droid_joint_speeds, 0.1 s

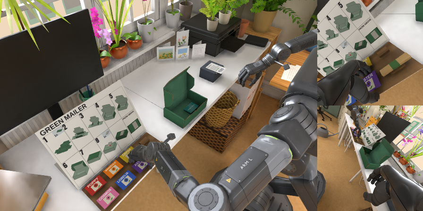R joints 39 98 -64 140 75 -21 -5, 295 -243 877, 11 13 -99, 64 75 17, 31, tips 15 24 124, 21 70 126, 4 70 125, -13 71 122, -28 72 109. L joints 40 77 -63 102 47 -36 42, 452 420 763, 0 0 -100, -100 0 0, 64, tips 15 -8 125, 21 -86 125, 4 -86 125, -13 -86 121, -28 -89 109. Torso joints 270. Base. Camera 52 760 1609, 48 -54 -69, -76 -65 -2

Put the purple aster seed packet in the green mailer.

[0.00, 0.00, 0.00, 0.00, 0.00, 0.00, 0.00, 0.67, 0.000, 0.000, 0.000, 0.000, 0.000, 0.000, 0.000, 0.000, 0.000, 0.000, 0.000, 0.000, 0.000, 0.000, 0.000, 0.00, 0.00, 0.00, 0.00, 0.00, 0.00, 0.00, 0.34, 0.000, 0.000, 0.000, 0.000, 0.000, 0.000, 0.000, 0.000, 0.000, 0.000, 0.000, 0.000, 0.000, 0.000, 0.000, 0.000, 0.000, 0.000, 0.00]
